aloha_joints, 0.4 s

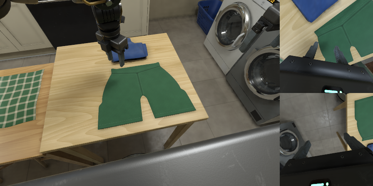R joints -16 132 11 115 -63 32 133, 405 -487 224, 0 0 -100, 0 100 0, 110. L joints 110 -5 -114 76 -70 26 -56, 552 -5 114, 0 0 -100, -73 -68 0, 54. Torso joints 630. Base. Head -12 58. Camera 118 -15 531, 52 -11 -85, -21 -98 0
[1.921, -0.095, -1.988, 1.322, -1.217, 0.451, -0.970, 0.49, -0.280, 2.301, 0.195, 2.008, -1.092, 0.552, 2.326, 1.00, 0.630, 0.000, 0.000, 0.000, -0.210, 1.013]

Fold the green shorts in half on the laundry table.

[1.882, -0.099, -1.984, 1.250, -1.242, 0.437, -0.718, 0.44, -0.280, 2.301, 0.194, 2.008, -1.092, 0.552, 2.326, 1.00, 0.630, 0.000, 0.000, 0.000, -0.211, 1.013]
